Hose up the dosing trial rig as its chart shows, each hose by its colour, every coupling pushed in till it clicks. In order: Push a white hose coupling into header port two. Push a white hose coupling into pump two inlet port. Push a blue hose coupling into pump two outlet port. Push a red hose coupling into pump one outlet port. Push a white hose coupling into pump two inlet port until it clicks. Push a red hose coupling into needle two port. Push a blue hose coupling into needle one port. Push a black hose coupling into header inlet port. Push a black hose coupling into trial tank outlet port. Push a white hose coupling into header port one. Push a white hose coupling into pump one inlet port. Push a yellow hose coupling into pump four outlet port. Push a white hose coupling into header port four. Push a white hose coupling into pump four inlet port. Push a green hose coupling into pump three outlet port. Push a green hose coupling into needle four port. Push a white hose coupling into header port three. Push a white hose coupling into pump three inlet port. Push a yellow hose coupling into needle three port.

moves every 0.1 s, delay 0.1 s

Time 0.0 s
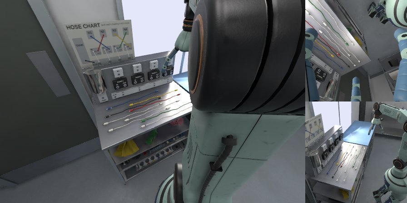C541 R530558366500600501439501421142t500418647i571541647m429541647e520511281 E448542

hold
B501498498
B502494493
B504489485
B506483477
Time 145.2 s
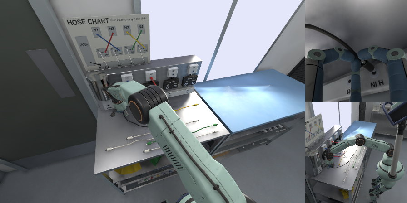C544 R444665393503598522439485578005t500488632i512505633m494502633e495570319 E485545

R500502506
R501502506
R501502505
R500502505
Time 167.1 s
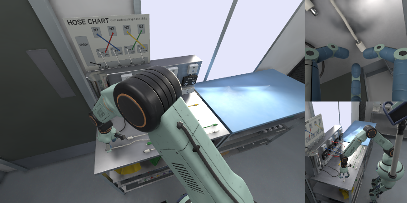C544 R437664330490599497431491428029t500478632i519511632m481511633e496542297 E485545

R508526501499500500500
R505525501
R503522500
R501516500
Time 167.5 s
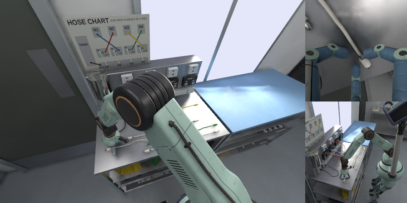C544 R440674330490599496431490428029t500478632i519511632m481511633e494547300 E485545

R500508500
hold
R499503499t500499503
hold
Rt500502503i496497501m505498500
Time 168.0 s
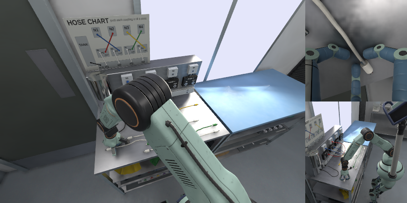C544 R440676330490599497431491428027t500479631i519511632m481511633e493548301 E485545

Rt500503502
Ri496497500m505497500
Rt500502502i496497500m505497500
Rt500502502i496498501m504497500
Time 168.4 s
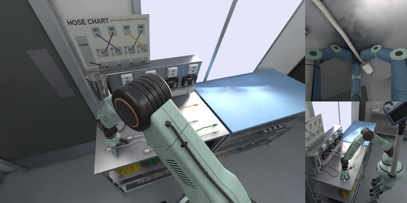C544 R440676330490599497431491428015t500484631i513508632m487507633e493548301 E485545

Ri496498501m505497500
Rt500502501i496498500m505497499
Rt500503501i496497500m505498499
Rt500503501i495497500m505498499
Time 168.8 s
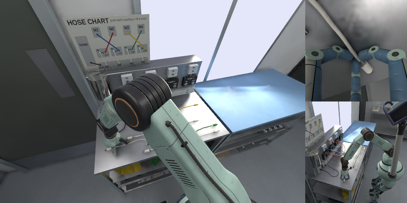C544 R440676330490599497431491428009t500486632i511506633m490505633e493548301 E485545

Rt500503501i499500500m505498499
Rt500504501m506498499
Rt500499500i500500499m506497499
Rm506497499
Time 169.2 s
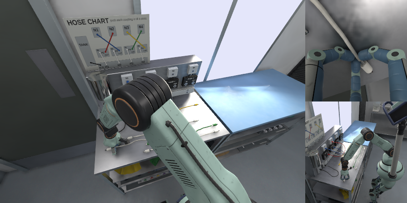C544 R440676330490599497431490428007t500488632i512507633m493503633e493548301 E485545

Rm506498499
Rm503499500
Rt500502500i496499498m504499497
Rt500504498i493498496m507498495
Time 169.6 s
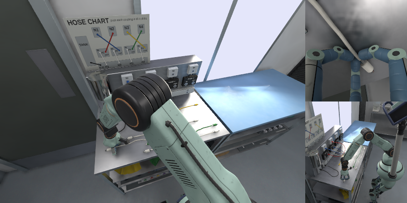C544 R439676330490599497431490428006t500488631i513506632m494502633e493548301 E485545

Rt500506497i491496494m509496493
hold
hold
R500501500t500503499
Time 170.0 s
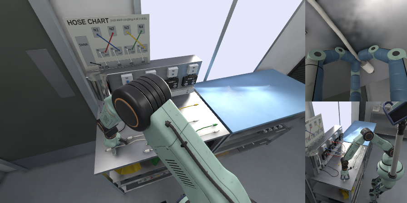C544 R440676330490599497431490428004t500490630i512506631m495501631e493548301 E485545

R500498500
R500494500
R502484500501502500500t500502499i492497496m507498496
R506476500502506501500t500501500i494498498m505499498
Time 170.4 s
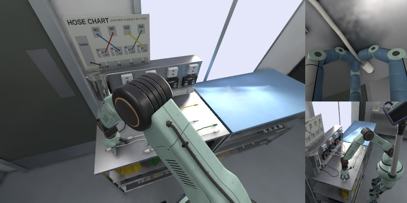C544 R440671330489599498430491430004t500490631i512506632m495501632e495546300 E485545

R513472499503514501500t500500501i495499498m504500498
R519472499504522502500
R524476499506529502500t500501499m505499497
R527483499508532501500t500502499i493498497
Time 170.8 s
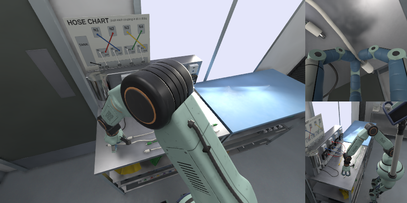C544 R449660330487599509410492458004t500489632i513506632m495501632e503534294 E485545

R527488499508534500500t500503498i492497496m507498495
R525491499508534499500
R524493501508534498500t500504497i491496495m508497494
R522495503507534497500i490496494m509497493
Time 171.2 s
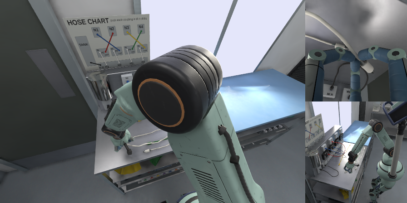C544 R459657330495597523400495499004t500490631i512505632m495501632e508528288 E485545

R519496510507535496500m509497494
R515499519507533495500i490496495
R507502536506529495500
R500505552505525495500t500503498i491497496m507498495
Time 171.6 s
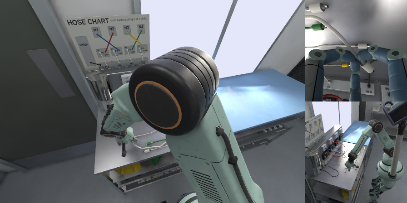C544 R466656343516594530413499550003t500490631i512505632m495501632e505531291 E485545

R495508562503518496500i492497496
R492510563502511498500i491497496m508498495
R492510562502507499500t500504498i490496495m509497494
R494511561502505499500t500504497
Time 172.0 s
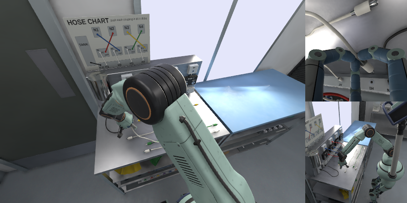C544 R463660366524593529422501563003t500490632i512505632m495501632e499546304 E485545

R496512556501503499500t500505497
R498512550501502500500i490496494
R500510541
R502509534
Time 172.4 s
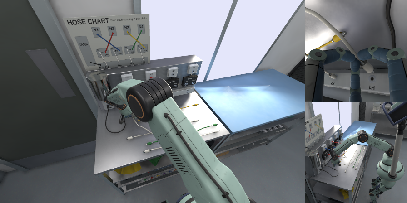C544 R463665389526592528425501566003t500490632i512505632m495501632e496561315 E485545

R503508525
R502506518t500504497i491497495
R501503509501500500500t500503498i491497496m508498495
Rt500502499i494498497m505499497
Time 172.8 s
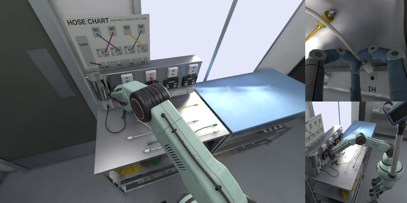C544 R464667396526592529425501566003t500490632i512505632m495501633e497568319 E485545

Rt500501499i494499498
R500500500
Rt500502499
R500500501
R498498503500503500500
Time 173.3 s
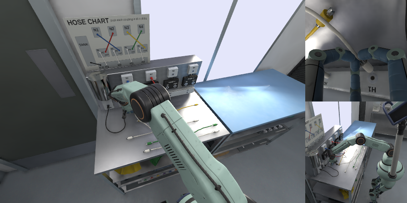C544 R464667396526592529425500566004t500489632i512505633m495501633e496568319 E485545

R496496506500507500500
R495495507500508500500
R496496507500506500500
R499498506500503500500
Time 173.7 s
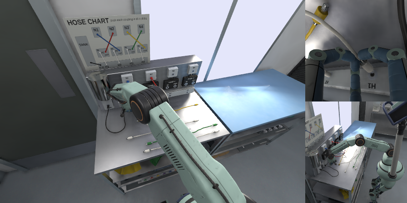C544 R462665398529592527431500573004t500489632i512505633m495501633e495573321 E485545

R501501506
R501502505
R501502505
R500502505
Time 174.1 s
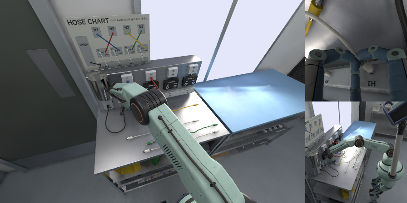C544 R462665401529592526432501574004t500489632i513505633m495501633e495576322 E485545

R499501505
Ri493498497m506499496
Rt500503498i492498496m507499496
Rt500504498m508498495
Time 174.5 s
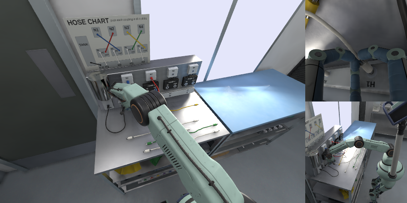C544 R462666402529592526432501574004t500489632i513505633m495500633e495577323 E485545

Rt500505497i491497495m508498494
Ri490497494m509498493
Rt500506496i489496493m510497492
Ri489496494m510497493
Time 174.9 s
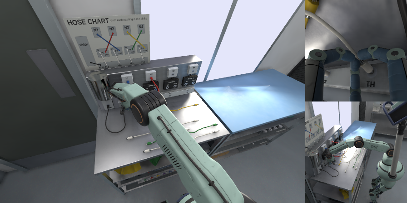C544 R462666402529592526432501574003t500490632i512504633m495500633e495577323 E485545

hold
hold
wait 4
R499497502506493501500
R497495503511486503500
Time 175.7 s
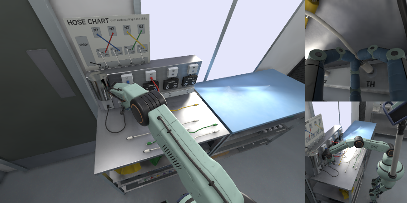C544 R462666402528591530430498571003t500490632i513504633m495500633e495574322 E485545

R496495504511487503500
R495498506509493503500
R494499509507496502500
R495499510506498502500
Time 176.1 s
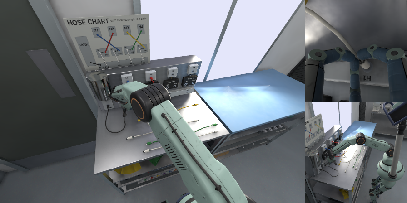C544 R461665404520588544422487561004t500489632i513503633m495499633e497567319 E485545

R495499512
R495499513
R496499509
R495497508501499500500
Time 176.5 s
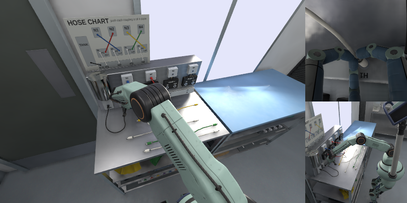C544 R460664406519586547421484560006t500488632i514500632m495497632e496567320 E485545

R494500507
R493503507
R496504507
R499504508
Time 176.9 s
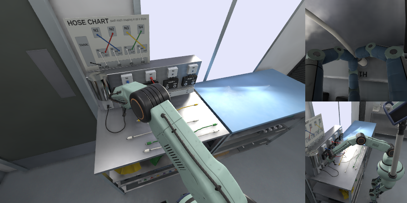C544 R459664407519586548421484559007t500487632i514499632m495496632e496568320 E485545

R500502508
R500500508
R498500508
R495501507
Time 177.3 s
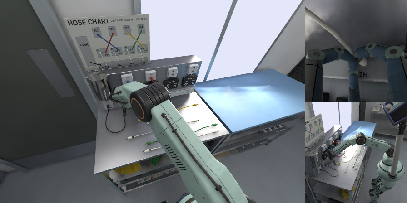C544 R460664407519586548421484559006t500487632i514499632m495497632e497567320 E485545

hold
hold
R497501504i488500494m509501494
R498501501499500500500t500504498i492502496m504504496
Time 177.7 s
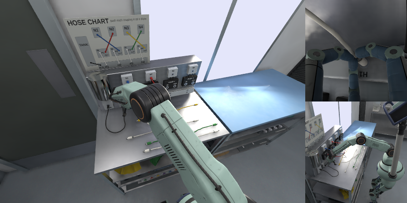C544 R459664406519586548421484559006t500487632i514499632m495497632e496567320 E485545

R500500497496501499500t500496500i499507499m494509500
R501498493494502498500t500491501i505510501m488513501
R502496490491503498500t500490502i505512501m486511502
R503496489490504497500t500493501m488510501
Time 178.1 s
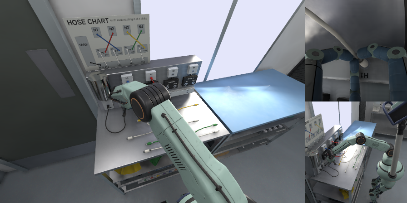C544 R460664403521588542422489562017t500482633i516506632m487506632e497567319 E485545

R503498493493503498500t500498500i502503500m495504500
Rm499501500
Rm501499500
hold
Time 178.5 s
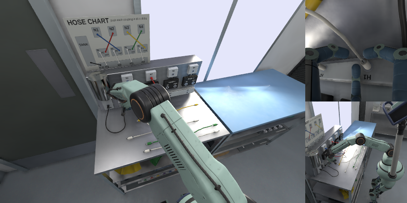C544 R461663401524591534424496565029t500478633i519511633m480511633e496568320 E485545

R500498498m501500500
R499490490
R499481478499501500500
R502477464498503501500
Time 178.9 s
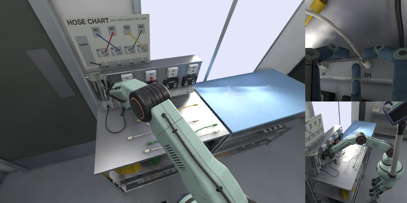C544 R461658394524591533425496566028t500478633i519511633m481511632e497563317 E485545

R507478452498505501500
R514482445497506502500
R521486443496508502500
R527490444496510502500
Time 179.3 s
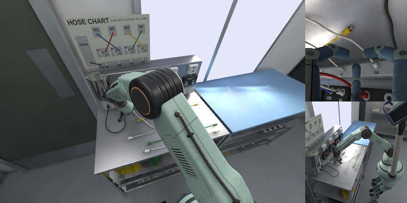C544 R468651371524593528432496573028t500478633i519511633m481511632e502544305 E485545

R533492446495512503500
R541493451495513504500
R548493457495514504500
R555493467494516504500
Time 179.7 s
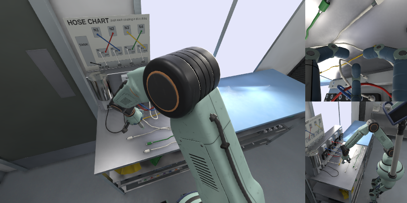C544 R484648352522595520445496583028t500478633i519511633m481511632e514529295 E485545

R559492477495517504500
R562493488496517505500
R565493495496517505500
R564495502496517504500
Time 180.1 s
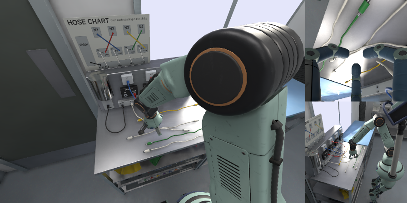C544 R514645346517598507470498595028t500478633i519511633m481511632e530521289 E485545

R564497507497517504500
R560500511498516504500
R555504514499515503500
R547509516499513502500
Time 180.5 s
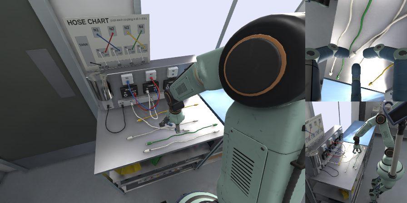C544 R536645350512599502490500600028t500478633i519511633m481511632e540520291 E485545

R539513517499511502500
R529515515500509501500
R519515511501506500500
R509510506501503499500
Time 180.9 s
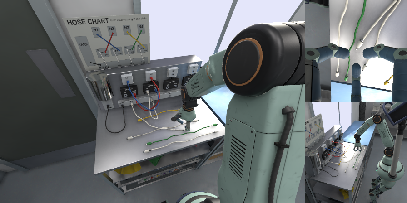C544 R549651356510600499504500600028t500478633i519511633m481511632e544524299 E485545

hold
hold
R499500499500500500500
R500500500
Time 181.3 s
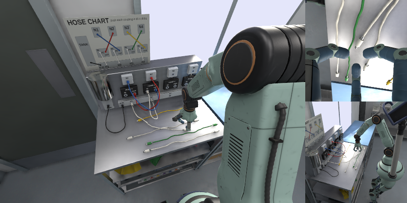C544 R550652356510599500505500600028t500478633i519511633m481511632e545524300 E485545

hold
R500500500
hold
R498506502t500501499i498499499m501499499
R495517505500499500500t500503498i496497498m504497498
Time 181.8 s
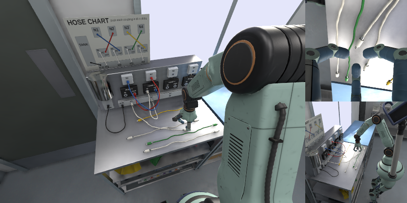C544 R549654357510599500505500600027t500478632i518511632m481511632e544525301 E485545

R494527507500498500500t500501499i499499499m501499499
R493534508500497500500t500503499i497498499m503498499
R494535508500497500500t500502501i499500501m501499501
R495531506t500501500i498499500m502499500
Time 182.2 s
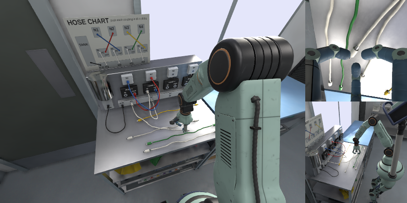C544 R547667360511599499501501600021t500481632i516509631m484509631e543533311 E485545

R497525503501499500500t500501501i500500501m501500501
R499519502t500501499i498499499m502499499
R501512501t500499501i501500501m499501501
R501505500t500500501i500500501m500500501
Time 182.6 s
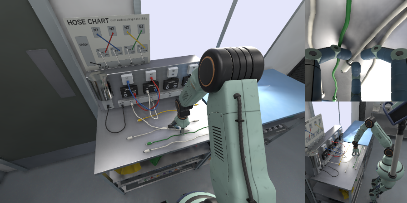C544 R546675361511599500500500600019t500482632i515508632m485509632e542538317 E485545

Rt500500501
Ri500501501
hold
hold
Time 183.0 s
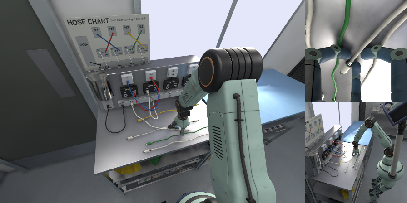C544 R546675361510599501500499600020t500482633i515509632m485509633e542538317 E485545

Rt500505500i496498500m504498500
hold
Rt500505500i496498500m504497500
Rt500505500i495497500m504497500
Rt500505500m505497500
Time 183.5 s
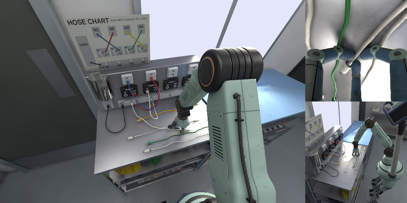C544 R546675361510599501500499600012t500487633i513508633m488507633e542538317 E485545

Rt500505499i497498499m505497499
Rt500501499i499500499m506496499
Rm506496498
Rm506496498
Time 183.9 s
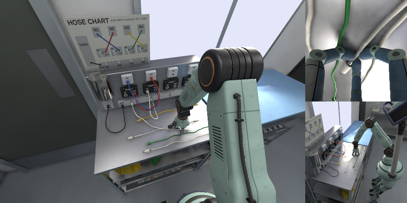C544 R546675361510599501500499600009t500487634i513508634m492506634e542538317 E485545

Ri499499499m506496498
R501502500499500500500t500504497i496498497m504497496
Rt500506496i493496496m506495494
Rt500509495i491494494m509494492
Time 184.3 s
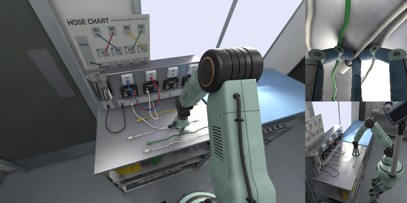C544 R546675361510599500500500600008t500487634i513507633m494505634e542538317 E485545

R500501499t500508495
hold
hold
R501499499
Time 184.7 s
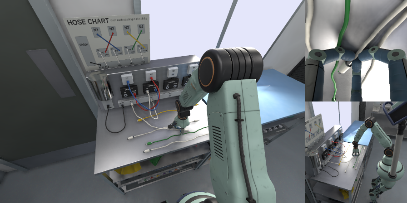C544 R546675361510600500500500600006t500488633i511507632m494505633e542538317 E485545

R501496499
R499489499499499499500
R495481498499498499500t500506497i495497497m506495495
R486475494499495500500t500504497i497498498m504496496
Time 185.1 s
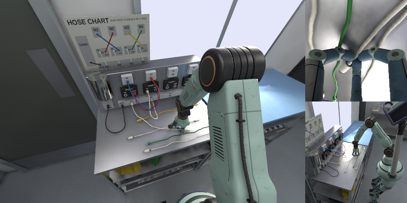C544 R545671360511599500499501600005t500488633i511507632m494505633e542535314 E485545

R474473488497490500500
R462476482495486499500
R451480478494482498500t500505497i496497498m505496496
R445484476494479497500t500506496i495497497m506495495
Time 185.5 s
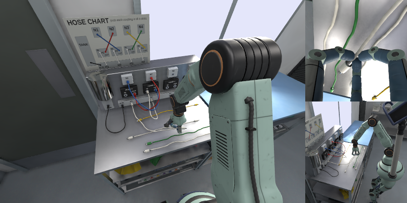C544 R533661355512599497483505598006t500488633i511507632m494505633e535529305 E485545

R443488476494478497500i495496496
R443490477494479497500t500507496i494496496m507494494
R442491478494478496500t500508495i494495495m508494493
R441491481494477496500i494495495
